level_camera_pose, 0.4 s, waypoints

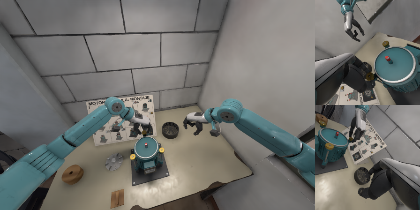R 172 446 341, -1 100 0, -69 0 73, 23, tips 15 20 124, 15 73 126, 6 43 74. L -75 474 349, 0 100 0, -97 0 -23, 14, tips 15 -28 123, 15 -69 125, 7 -45 70. Base. Camera 1432, 0 63 78, 100 0 0
R543611335499600500431500573023t500500500i500500500m500500500 L481618337500600500403500477014t500500500i500500500m500500500 B500500500

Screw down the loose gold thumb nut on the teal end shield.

L481618337500600500403500477000t498488498i503512498m500500501
